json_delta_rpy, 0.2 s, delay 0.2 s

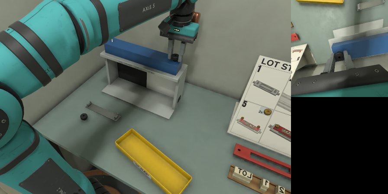R 487 -160 249, -1 0 -100, 13 99 -1, 27. Camera -112 -262 627, 68 24 -69, 34 -94 2

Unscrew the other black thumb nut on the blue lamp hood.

{"arm": {"position": {"x": 1.1, "y": 0.6, "z": 0.2}, "rotation": {"roll": 0.1, "pitch": 0.0, "yaw": 20.3}, "grip": 0.18}}
